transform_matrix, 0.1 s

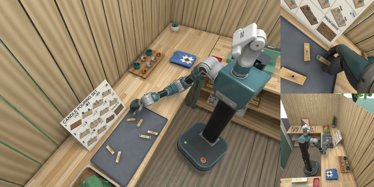R 448 -432 19, 0 1 -100, 37 -93 -1, 28, tips 15 25 124, 24 68 125, 6 68 125, -10 40 66, -22 39 60. Base. Camera 808 206 1187, -33 -51 -79, -79 61 -6
matrix: 0.929 0.370 0.004 0.448 0.370 -0.929 0.009 -0.432 0.007 -0.007 -1.000 0.019; gripper: 0.028; thumb: 0.015 0.025 0.124; index: 0.024 0.068 0.125; middle: 0.006 0.068 0.125; ring: -0.010 0.040 0.066; little: -0.022 0.039 0.060
base: 0.000 0.000 0.000

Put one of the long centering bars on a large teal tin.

matrix: 0.929 0.371 0.000 0.448 0.371 -0.929 0.012 -0.432 0.005 -0.011 -1.000 0.021; gripper: 0.022; thumb: 0.015 0.030 0.124; index: 0.024 0.063 0.125; middle: 0.006 0.063 0.125; little: -0.021 0.038 0.059
